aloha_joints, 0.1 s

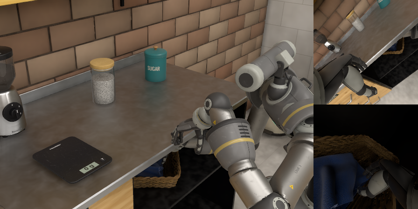R joints 44 15 4 100 -20 -77 83, 664 -379 58, 25 4 -97, 22 -98 2, 32, tips 12 17 104, 18 62 105, 4 62 105, -10 62 102, -23 64 91. L joints 117 52 -43 131 83 -89 28, 620 119 462, 0 0 -100, -71 71 0, 57, tips 13 -5 104, 17 -75 106, 3 -74 106, -11 -75 102, -24 -77 91. Torso joints 50. Camera 794 1092 1093, -6 -89 -45, -100 7 1
[2.043, 0.909, -0.759, 2.294, 1.450, -1.548, 0.484, 0.71, 0.013, -0.005, 0.104, 0.017, -0.075, 0.106, 0.003, -0.074, 0.106, -0.011, -0.075, 0.102, -0.024, -0.077, 0.091, 0.772, 0.255, 0.065, 1.749, -0.341, -1.343, 1.447, 0.40, 0.012, 0.017, 0.104, 0.018, 0.062, 0.105, 0.004, 0.062, 0.105, -0.010, 0.062, 0.102, -0.023, 0.064, 0.091, 0.050]

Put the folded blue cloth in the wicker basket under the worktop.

[2.045, 0.909, -0.757, 2.295, 1.451, -1.550, 0.485, 0.71, 0.013, -0.005, 0.104, 0.018, -0.075, 0.105, 0.003, -0.074, 0.105, -0.011, -0.075, 0.102, -0.023, -0.077, 0.091, 0.729, 0.254, 0.052, 1.787, -0.332, -1.240, 1.192, 0.40, 0.013, 0.017, 0.104, 0.018, 0.062, 0.105, 0.004, 0.062, 0.105, -0.010, 0.062, 0.102, -0.023, 0.064, 0.091, 0.050]
